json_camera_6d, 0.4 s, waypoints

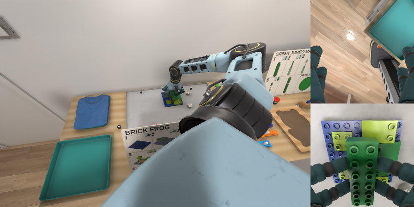R 117 -59 811, 0 57 82, 98 -14 10, 26, tips 19 -21 108, 19 21 108, -19 21 108, -19 -21 108. L -528 222 219, 0 57 82, 67 -61 43, 112, tips 19 66 131, 19 -66 131, -19 -66 131, -19 66 131. Base. Head -48 55. Camera 677, 0 -57 -82
{"right": {"position": [0.117, -0.059, 0.811], "rotation": [-0.175, -0.807, 0.563, 0.985, -0.144, 0.100], "gripper": 0.026, "thumb": [0.019, -0.021, 0.108], "index": [0.019, 0.021, 0.108], "middle": [-0.019, 0.021, 0.108], "ring": [-0.019, -0.021, 0.108]}, "left": {"position": [-0.528, 0.222, 0.219], "rotation": [-0.743, -0.548, 0.385, 0.670, -0.608, 0.426], "gripper": 0.112, "thumb": [0.019, 0.066, 0.131], "index": [0.019, -0.066, 0.131], "middle": [-0.019, -0.066, 0.131], "ring": [-0.019, 0.066, 0.131]}, "base": [0.000, 0.000, 0.000], "head": [-0.837, 0.959]}

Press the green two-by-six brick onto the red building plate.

{"right": {"position": [0.117, -0.053, 0.820], "rotation": [-0.191, -0.803, 0.564, 0.982, -0.160, 0.105], "gripper": 0.011, "thumb": [0.019, -0.014, 0.104], "index": [0.019, 0.008, 0.100], "middle": [-0.019, 0.008, 0.100], "ring": [-0.019, -0.008, 0.100]}, "left": {"position": [-0.529, 0.222, 0.219], "rotation": [-0.743, -0.549, 0.384, 0.670, -0.609, 0.425], "gripper": 0.112, "thumb": [0.019, 0.066, 0.131], "index": [0.019, -0.066, 0.131], "middle": [-0.019, -0.066, 0.131], "ring": [-0.019, 0.066, 0.131]}, "base": [0.000, 0.000, 0.000], "head": [-0.837, 0.959]}
